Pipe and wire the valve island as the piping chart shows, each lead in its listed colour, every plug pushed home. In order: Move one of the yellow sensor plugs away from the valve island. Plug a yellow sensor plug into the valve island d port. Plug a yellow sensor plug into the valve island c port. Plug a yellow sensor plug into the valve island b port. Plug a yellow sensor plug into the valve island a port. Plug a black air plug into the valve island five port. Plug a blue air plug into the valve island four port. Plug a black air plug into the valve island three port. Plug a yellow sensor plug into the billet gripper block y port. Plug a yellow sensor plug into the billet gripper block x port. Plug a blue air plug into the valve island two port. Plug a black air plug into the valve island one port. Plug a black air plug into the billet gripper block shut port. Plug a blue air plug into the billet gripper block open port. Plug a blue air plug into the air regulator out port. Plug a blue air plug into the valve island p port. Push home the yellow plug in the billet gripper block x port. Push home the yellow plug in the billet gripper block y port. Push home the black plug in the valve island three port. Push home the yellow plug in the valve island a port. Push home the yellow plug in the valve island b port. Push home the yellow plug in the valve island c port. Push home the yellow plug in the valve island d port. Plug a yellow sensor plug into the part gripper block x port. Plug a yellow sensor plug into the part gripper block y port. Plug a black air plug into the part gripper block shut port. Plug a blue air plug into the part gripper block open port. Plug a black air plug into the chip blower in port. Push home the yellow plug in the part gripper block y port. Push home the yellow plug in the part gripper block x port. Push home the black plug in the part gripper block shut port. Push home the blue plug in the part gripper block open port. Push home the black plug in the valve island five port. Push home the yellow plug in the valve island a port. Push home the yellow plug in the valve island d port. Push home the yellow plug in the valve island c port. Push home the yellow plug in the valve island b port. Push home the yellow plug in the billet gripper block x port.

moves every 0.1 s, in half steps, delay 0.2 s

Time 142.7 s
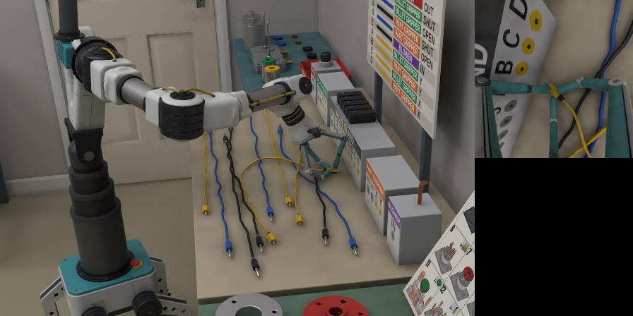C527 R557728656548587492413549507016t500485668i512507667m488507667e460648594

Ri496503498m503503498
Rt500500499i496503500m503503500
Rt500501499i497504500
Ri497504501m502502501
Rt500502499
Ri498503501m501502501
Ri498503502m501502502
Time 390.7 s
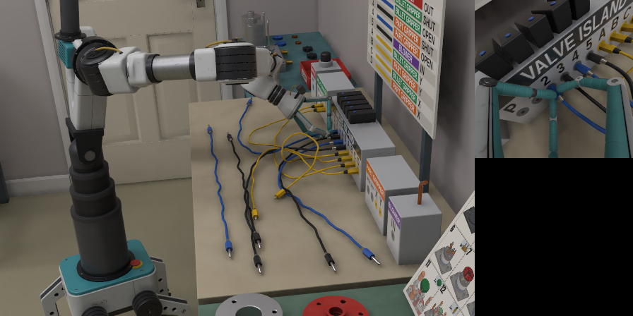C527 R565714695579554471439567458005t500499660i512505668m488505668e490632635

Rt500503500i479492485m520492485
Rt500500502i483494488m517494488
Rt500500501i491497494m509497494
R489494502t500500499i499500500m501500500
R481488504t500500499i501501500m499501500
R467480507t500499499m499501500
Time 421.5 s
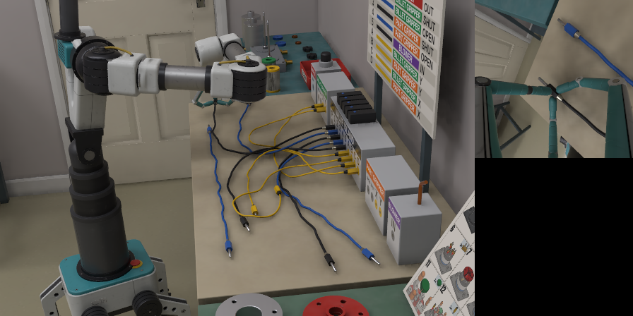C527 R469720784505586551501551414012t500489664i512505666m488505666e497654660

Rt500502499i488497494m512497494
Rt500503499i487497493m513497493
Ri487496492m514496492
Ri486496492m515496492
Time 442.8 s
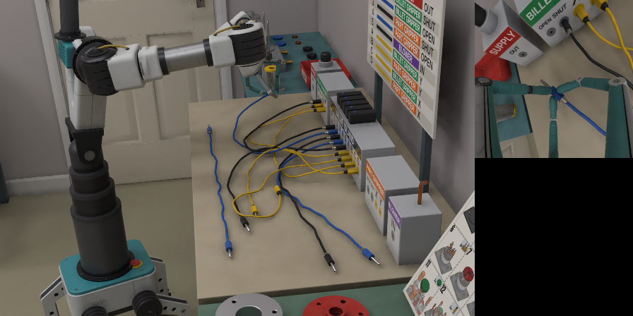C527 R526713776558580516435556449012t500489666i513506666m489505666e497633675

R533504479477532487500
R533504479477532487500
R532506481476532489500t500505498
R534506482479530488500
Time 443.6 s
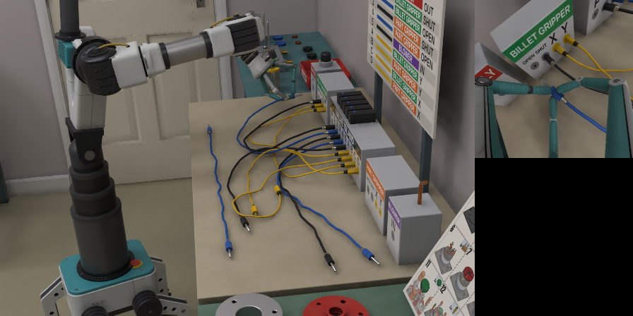C527 R540715765566570472426554460012t500489666i513506666m489505666e493634697

R526510498t500504499i483495490m516496490
R517506499
hold
R502500501
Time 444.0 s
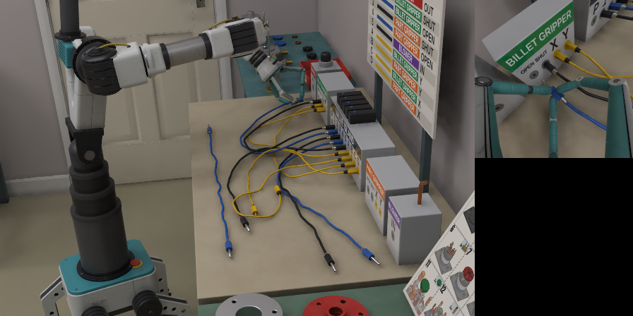C527 R547717763566566463425554463012t500489666i512506666m489505666e492637702

Rt500503499i484495490m516497490
Ri484496490
Rm515497491
hold
hold
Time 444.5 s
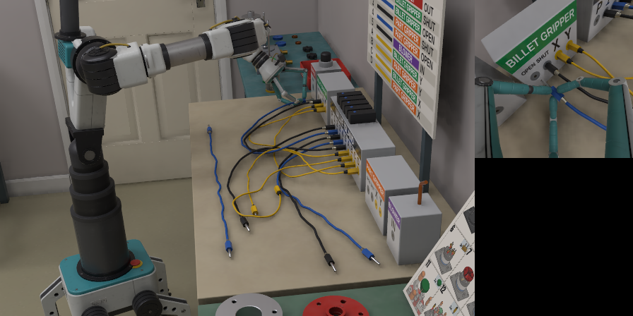C527 R548718763566566464425554463012t500489667i512506666m489505666e492637702

R501496503t500502499
R507496504
R514496507
R519498508t500502500
R518498505m516497491
R517498504
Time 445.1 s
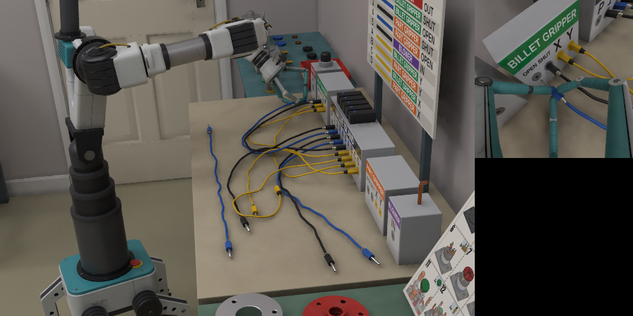C527 R550717763566566464425554463012t500489666i512506666m489505666e492638703

R515496503501500498500
R514494504502498494500m515498491
R514492504503496492500t500501500i484496490
R514492504502496489500
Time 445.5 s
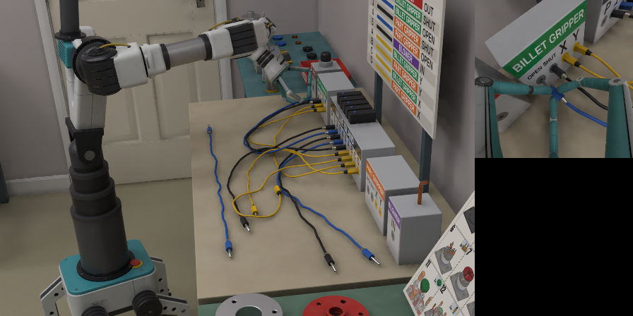C527 R553717764566566464425554463012t500489667i513506666m489506666e492638703

R509492504503496492500i485496491
R508494506503498492500
R508494503i484495491
R505496503499500497500m516497492
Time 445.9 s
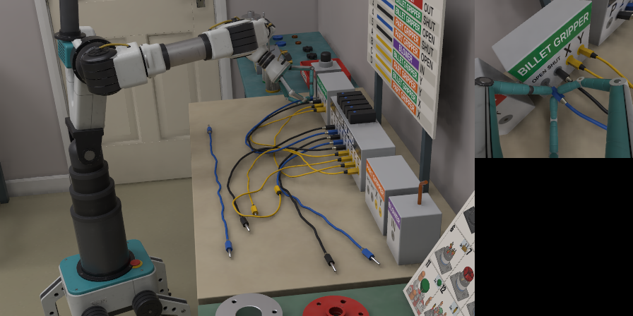C527 R555716765570563466428559462012t500490667i513507665m489506665e492638703

hold
R502496501
hold
Ri483496491
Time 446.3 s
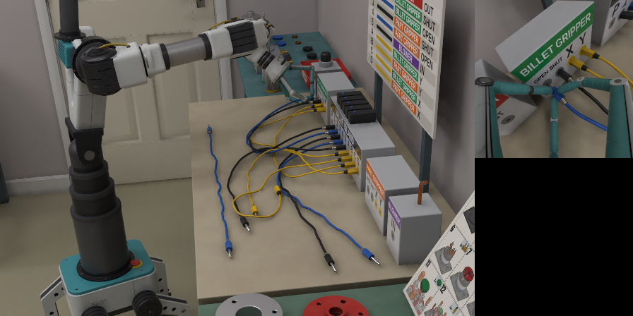C527 R556716765571562467430560462012t500490667i513507665m489507665e492638703

hold
Ri485496492m513497493
Rt500499500i488497494m510498495
R499496502i492498497m507498497
R494498501501500498500i497499499m503499499
R492498502501498496500i500500501m500500501
R486498500501494488500t500499500i501501500m499501500
R481496499499490483500t500498501i498500502m500500502
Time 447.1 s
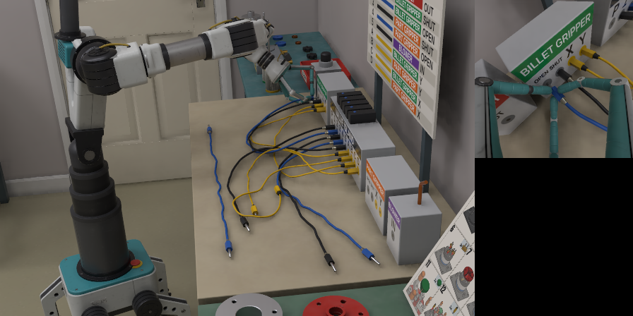C527 R556716765571562467430561462013t500489667i513507666m489506665e492638703

R484496499499490483500i497500502
R490496501i496500502m500500503
R494498501499496494500i496500500m501500501
Ri496500499
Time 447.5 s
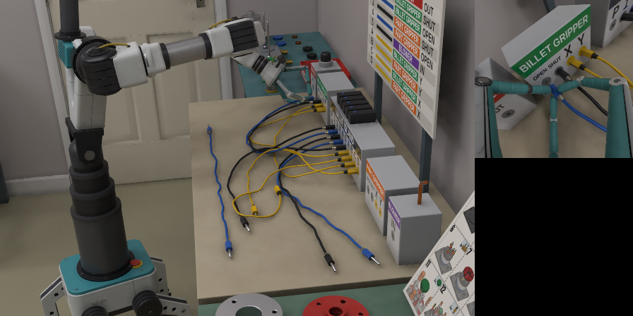C527 R554715765578555471438566458015t500487668i513506668m488506668e492637702

hold
Rt500503500m502500499
Rt500502498i495499497m504499497
Rt500507496i490496494m510495494
Rt500510493i484492490m515492491
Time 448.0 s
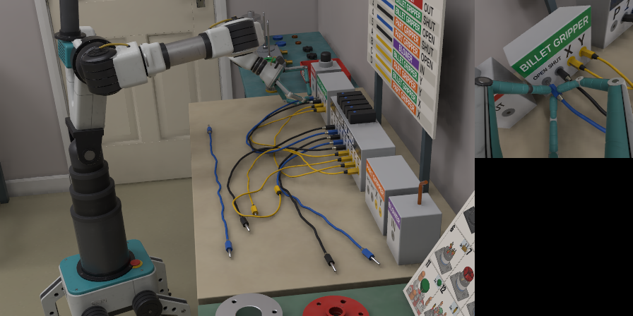C527 R554715766579554472439567457013t500489668i513506669m488506668e492636702

Rt500510494i482492489m517492490
Rt500505497i484494491m514494492
Rt500503499i486495492m513495493
Rt500501500
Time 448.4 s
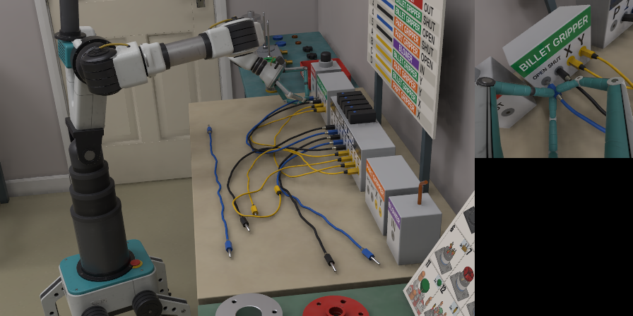C527 R554715765579554472439567457008t500495663i513504668m489504667e492636702

Rm513495492
hold
Rt500501501
Ri485496492
Rm514495492
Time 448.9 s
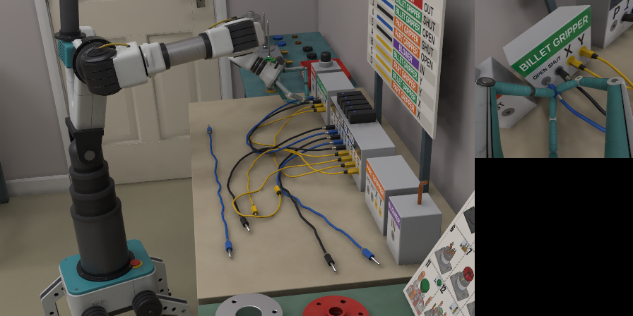C527 R554715766579554472439567457008t500495663i513504668m489504668e492636702

hold
Rm513495492
Rt500500501i486496492m513496492
hold
Rt500499502i486497492
R499496502t500502500i483495490m515494490
R500494500t500508496i477491484m522490484
Rt500511493i474490481m525489481
R504494501i473489481
R509494501t500510495
R513494502t500508497m526488481
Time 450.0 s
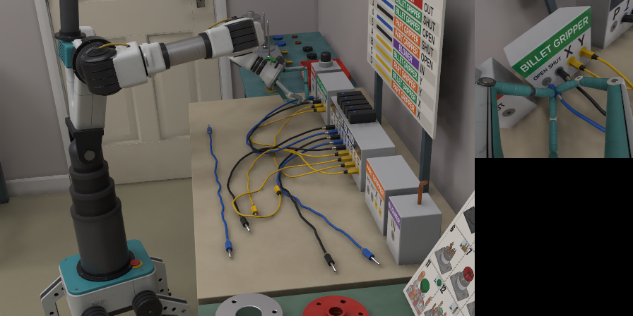C527 R554715765579554472439567457007t500496662i513504668m489505667e492636701

R516496501t500507498i473489480m526487480
R516496501t500506498
R518496502
R521496502t500504500m526488480
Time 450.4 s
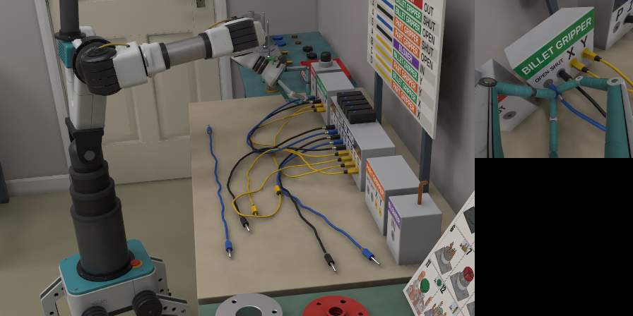C527 R556714766579554472439567457006t500498660i513505668m489505667e492636701

R523496501
R522496500t500502502i473489480
R521496502
Rt500501503i472489480m527489479
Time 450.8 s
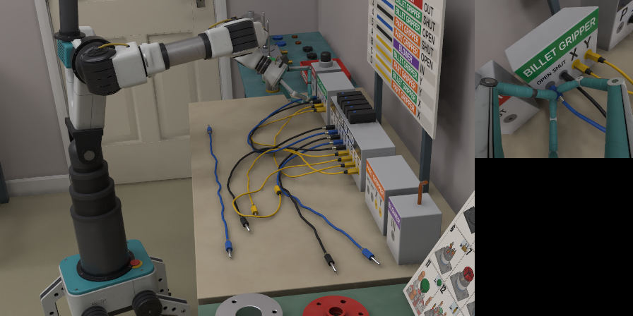C527 R558714766579554472439567457005t500499659i513506668m488505667e492637702

hold
hold
Rt500500504i472489479m527489478
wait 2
R507496500m528489477
hold
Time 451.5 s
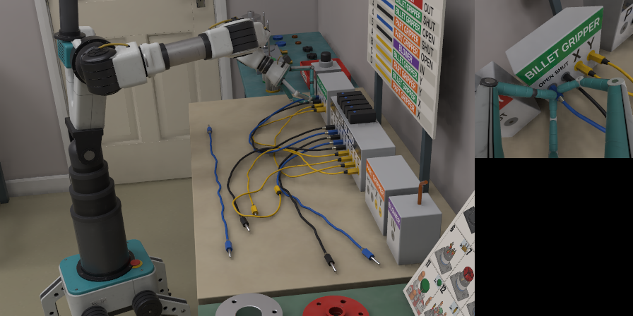C527 R560714766579554472439567457006t500498661i512506668m488505668e492637702

R509496501
R511498502
hold
Rt500501502i471489478m528489476
R512498501
hold
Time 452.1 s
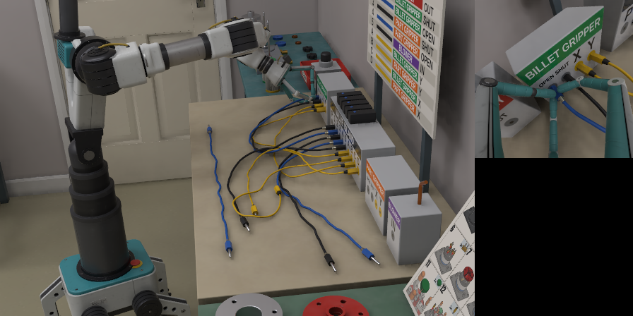C527 R560714766579554472439567457007t500497662i513506668m489506667e492637702

hold
R506498502t500501503
R502498501
R496498502e497498508
R493500503500502500500
R492500502t500500503m528489475
hold
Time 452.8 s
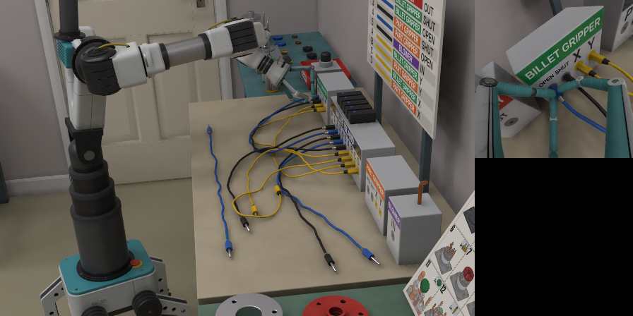C527 R560714766579554472439567457007t500497662i513506668m489505668e492637702

R492498502
Rt500501503i471490477m529490474
hold
hold
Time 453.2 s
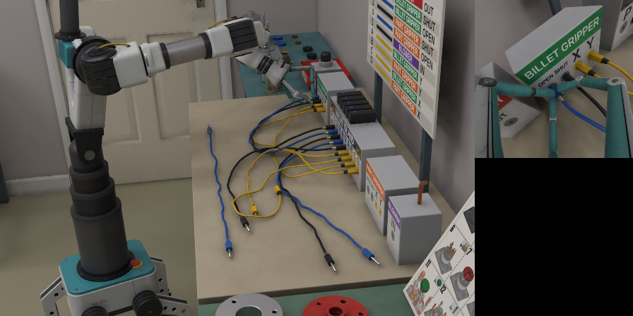C527 R559715766579554472439567458007t500496663i513505668m489504668e492636702

Rt500498504i475493482m525493479
Rt500497505i478495485m521494484
R491498503t500499502i488497493m511497492
Rt500502497i500500501m500500501
R479492506t500502496i501501500m499501500
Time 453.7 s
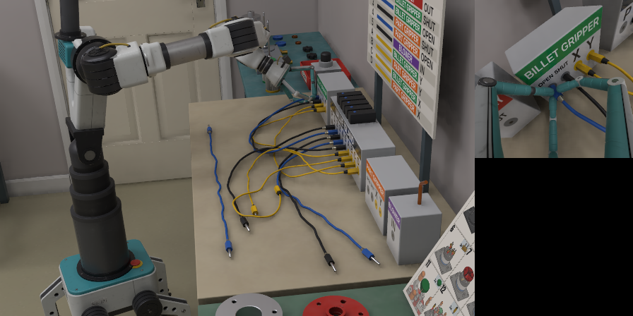C527 R559715766579554472439567458009t500493666i513505668m489504667e492636702

R464482507t500500497i501501500m498501500
R447466510t500500499m499501500
R431448509t500499500
R428440507t500490503i504504500m495504500
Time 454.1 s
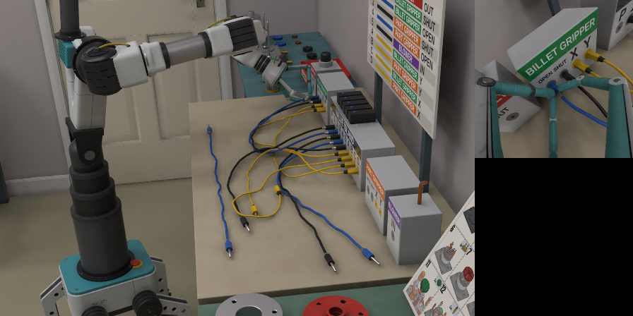C527 R556713767579554472439567458010t500494662i514506668m487505668e492636703

R437442504t500487504i504504499
R458460501t500489504m496504500
R477478502t500495502i500501499
Rt500498501
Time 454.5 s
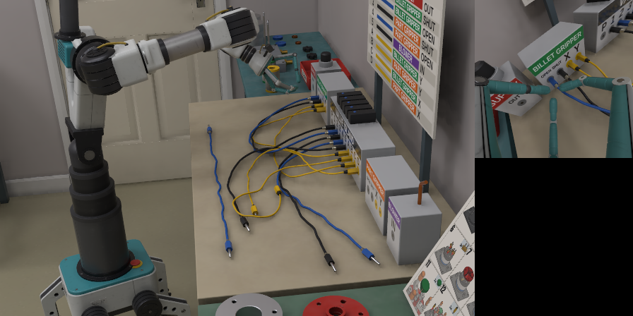C527 R545704768579554472439567458024t500484666i517509668m483509668e491630703

R497496501
hold
hold
hold
R491498496502496501500t500498500i501501500m499501499
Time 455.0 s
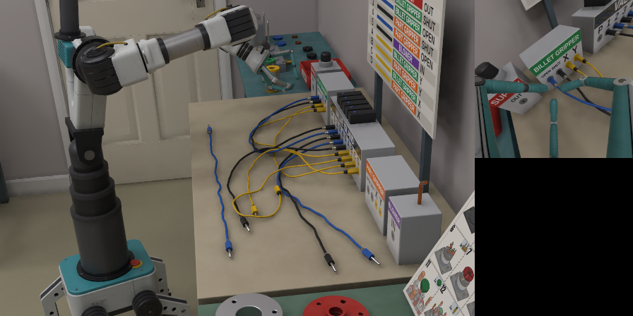C527 R543702768579554471439567458026t500481667i517510667m483510668e490628703

R484500492503492502500
R471502483504484505500m499501500
R458506477504478508500
R445508468506470509500
R436510462507466512500
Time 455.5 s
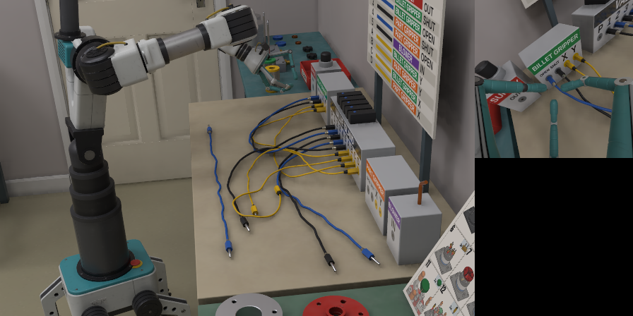C527 R541703767580555476440567456029t500479667i518511667m482511667e492627699

R433510460508462513500e513484401
R433510460508462513500e511482394
R435510461508462513500
R437508461507462514500
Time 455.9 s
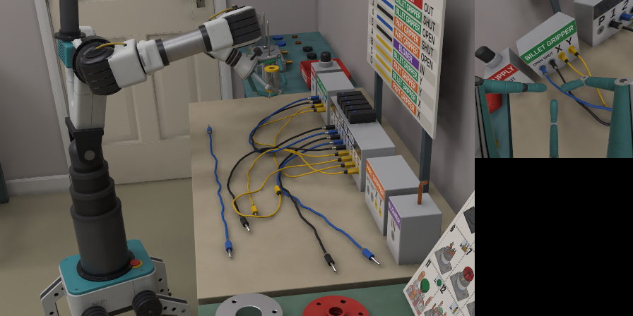C527 R531705762579561494445565447030t500479667i518511667m482511668e494624684

R446506462506462516500
R456506461506460516500
R468504462504460515500
R475500462502460516500
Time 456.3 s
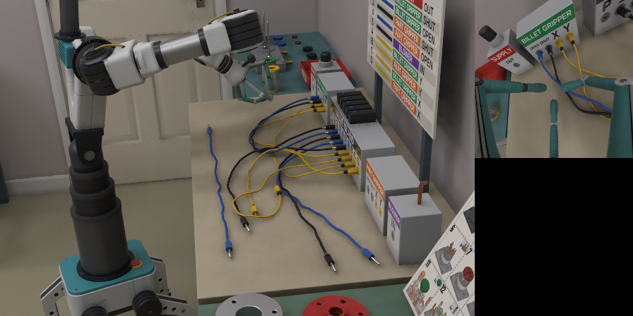C527 R520708757573567515454564439030t500479667i518511667m482511668e495623666

R480498462502462516500e468502372
R481500463501462517500e462504381
R480502462502462516500e458506383
R476502464502460516500
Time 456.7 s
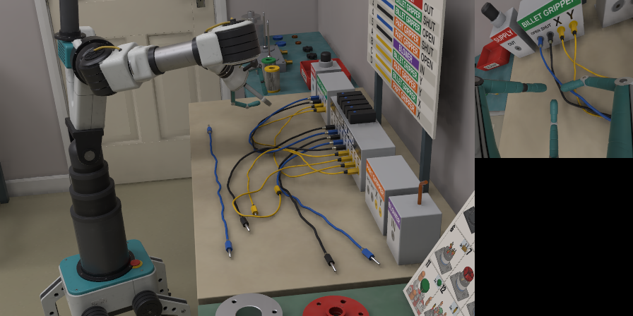C527 R514709752561573532464561430030t500479667i518511667m482511668e491623644

R462502463502460516500
R443506462499462516500
R423512460497462515500
R406516461497462515500e457526428
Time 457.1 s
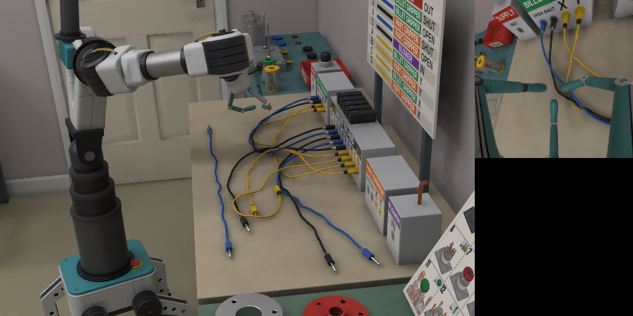C527 R509710746545577545475559423030t500479667i518511667m482511668e484625625

R392518459494462516500e459524432
R387520460494464516500e461528440
R385520459494464516500e460530444
R389522457494464516500
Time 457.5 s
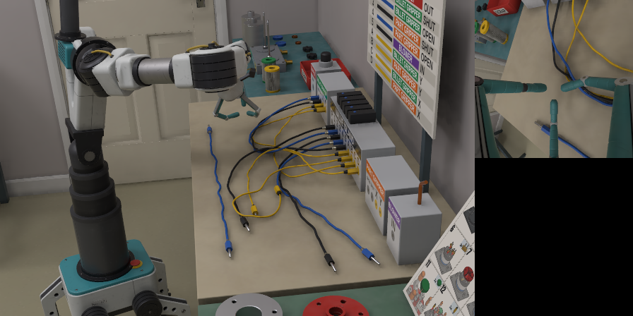C527 R492713739527582551488556418030t500479667i518511667m482511668e477628613

R399516461494466513500
R410514469495470511500
R432512479497478508500
R454508486498486506500e480532477
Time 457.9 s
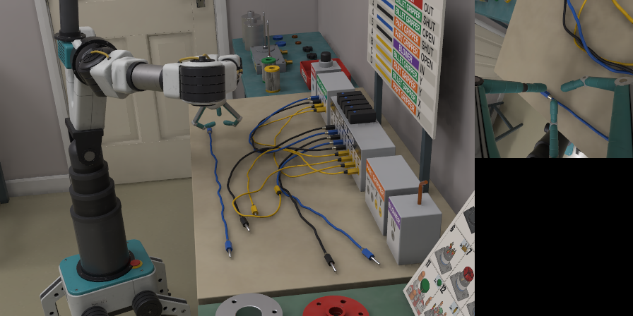C527 R472717732509585552501552415030t500479667i518511667m482511668e471633605

R474504492498492503500e488520485
Re492514490
hold
hold
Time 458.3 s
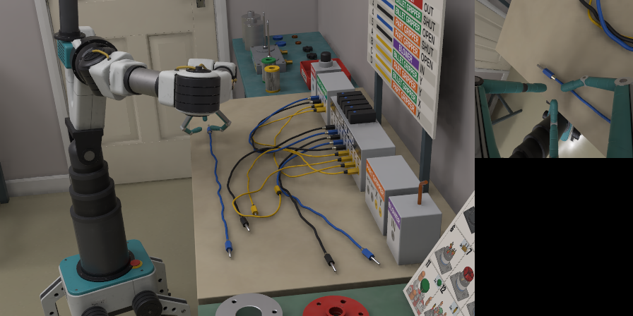C527 R462719728500586552508551415030t500479667i518511667m482511668e468637601

R496498502
hold
hold
hold
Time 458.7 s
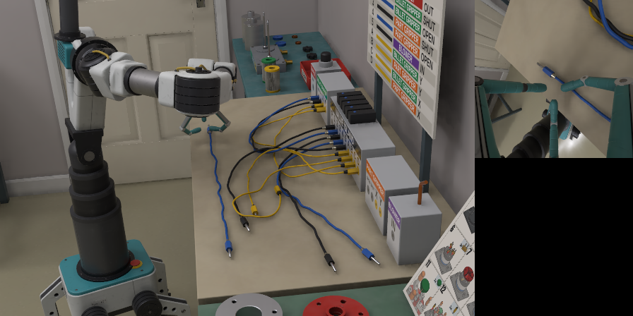C527 R462719728500586551509551414030t500479667i518511667m482511668e468637602

R499502512
R502508523
R505516542
R508522556
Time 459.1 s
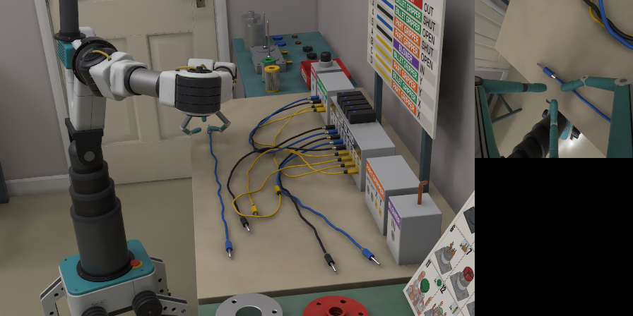C527 R462719729500586551509551414030t500479667i518511667m482511668e469637602

R508528560
R508530553t500502500i498499500m502499500
R504530534t500502499i497498498m503498498
R501526517t500501500i499499500m502499500
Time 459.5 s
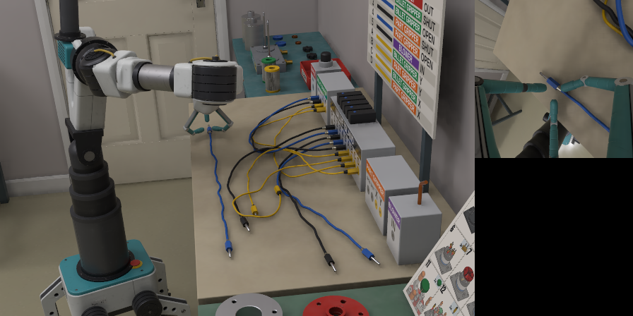C527 R463724738500586551509551414030t500479667i518511667m482511668e478636612

R499522504t500503499i497498499m503498499
R499516502t500506497i493496497m507496497e500504500
Rt500500501i501501501m499501501
hold
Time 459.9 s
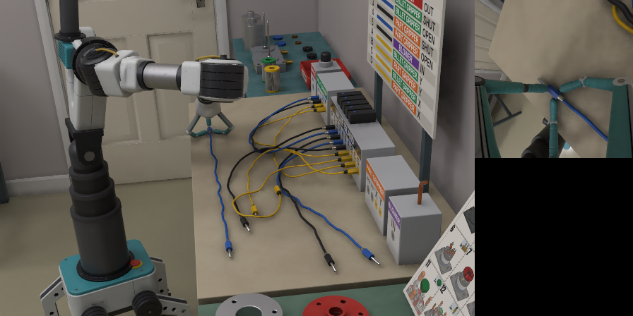C527 R464728741500586551509551414022t500482666i515508666m485508666e482637618

Ri505504504m496505504
Rt500502501i500501503m498503503
Rt500504498i497500500m503500500
Rt500512493i488494494m512495494
Rt500518488i480490488m520490488
